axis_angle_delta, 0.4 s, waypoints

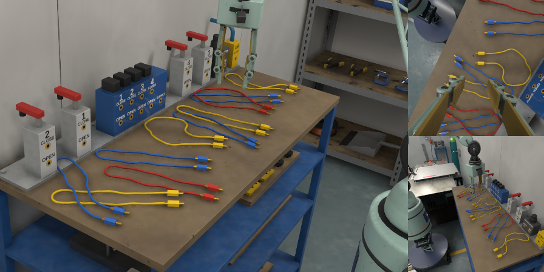R 648 -213 191, 0 0 -100, 94 35 0, 59. Base. Camera -28 1145 823, 42 -77 -48, -85 -52 9

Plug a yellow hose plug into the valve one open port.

position: 0.1 1.2 -4.9; rotation: 0.01 -0.01 -1.00 37.0; gripper: 4.9
base: -0.1 0.0 0.0
